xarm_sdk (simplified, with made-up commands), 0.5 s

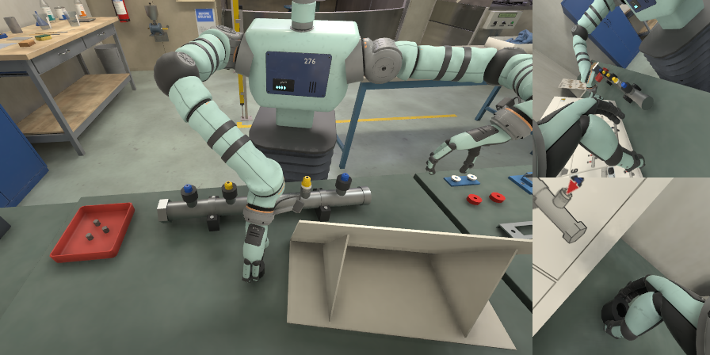R 589 -25 22, 0 -1 -100, 99 -14 0, 32, tips 13 17 104, 20 62 105, 6 62 105. L 368 374 189, 0 0 -100, -17 98 0, 60, tips 12 -3 105, 20 -76 105, 6 -76 105. Base. Camera 860 45 528, -75 -13 -65, -18 98 0
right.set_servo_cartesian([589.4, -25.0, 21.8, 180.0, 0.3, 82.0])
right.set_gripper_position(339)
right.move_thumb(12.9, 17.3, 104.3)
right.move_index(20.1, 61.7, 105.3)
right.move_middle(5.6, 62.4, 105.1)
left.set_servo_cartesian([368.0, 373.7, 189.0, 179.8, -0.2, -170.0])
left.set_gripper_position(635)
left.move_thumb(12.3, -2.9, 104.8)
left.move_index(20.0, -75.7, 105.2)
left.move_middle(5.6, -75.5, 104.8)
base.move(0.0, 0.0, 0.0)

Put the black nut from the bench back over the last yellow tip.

right.set_servo_cartesian([583.4, -22.4, 118.3, 180.0, 0.1, 101.3])
right.set_gripper_position(179)
right.move_thumb(12.9, 24.8, 103.3)
right.move_index(19.8, 59.0, 104.9)
right.move_middle(5.6, 58.6, 104.2)
left.set_servo_cartesian([367.9, 373.7, 189.1, 179.8, -0.2, -170.0])
left.move_thumb(12.1, -2.5, 104.3)
left.move_index(20.0, -75.4, 105.1)
left.move_middle(5.7, -75.1, 104.9)
